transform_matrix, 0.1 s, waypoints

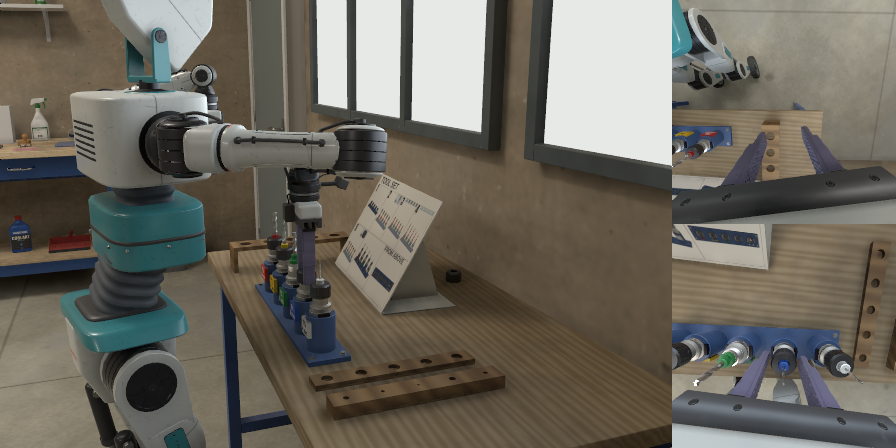R 324 -177 140, 0 0 -100, -34 -94 0, 54. L 350 410 295, 0 0 -100, 8 100 0, 64. Base. Camera -342 -1337 580, 52 82 -24, 84 -54 -1
right matrix: 0.942 -0.337 0.004 0.324 -0.337 -0.942 0.000 -0.177 0.003 -0.002 -1.000 0.140; gripper: 0.054
left matrix: -0.997 0.083 0.001 0.350 0.083 0.997 0.001 0.410 -0.001 0.001 -1.000 0.295; gripper: 0.064
base: 0.000 0.000 0.000

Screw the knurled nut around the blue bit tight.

right matrix: 0.996 0.088 0.003 0.325 0.088 -0.996 0.002 -0.176 0.004 -0.002 -1.000 0.141
left matrix: -0.996 0.084 0.001 0.350 0.084 0.996 0.003 0.410 -0.001 0.003 -1.000 0.296
